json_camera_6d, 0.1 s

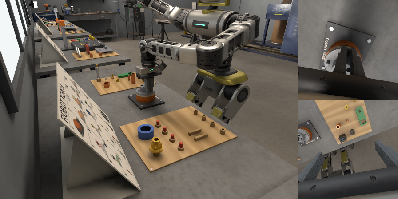R -111 -442 1128, 2 90 44, -30 -42 86, 110. L 1 -44 965, 3 90 44, -85 25 -46, 9. Base. Camera 1236, -2 -90 -44
{"right": {"position": [-0.111, -0.442, 1.128], "rotation": [-0.955, 0.150, -0.256, -0.296, -0.416, 0.860], "gripper": 0.110}, "left": {"position": [0.001, -0.044, 0.965], "rotation": [0.526, 0.363, -0.769, -0.850, 0.252, -0.463], "gripper": 0.009}, "base": [0.000, 0.000, 0.000]}

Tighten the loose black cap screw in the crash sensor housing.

{"right": {"position": [-0.111, -0.442, 1.128], "rotation": [-0.955, 0.150, -0.256, -0.296, -0.416, 0.860], "gripper": 0.110}, "left": {"position": [-0.003, -0.044, 0.964], "rotation": [0.048, 0.439, -0.897, -0.999, 0.045, -0.031], "gripper": 0.000}, "base": [0.000, 0.000, 0.000]}
